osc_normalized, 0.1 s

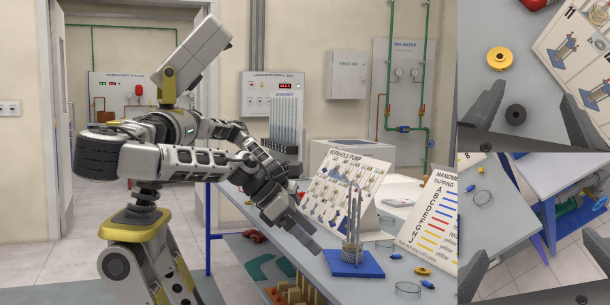R 453 -360 187, 72 0 -69, 0 -100 0, 110. L 424 422 66, 30 65 -70, 91 -41 1, 66. Base. Camera 382 -1194 476, -12 98 -13, 99 13 1

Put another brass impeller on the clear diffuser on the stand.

[0.000, 0.000, 0.000, 0.000, 0.000, 0.000, -1.00, -0.051, 0.116, -0.019, -0.001, -0.001, 0.084, -0.19, 0.000, 0.000, 0.000]
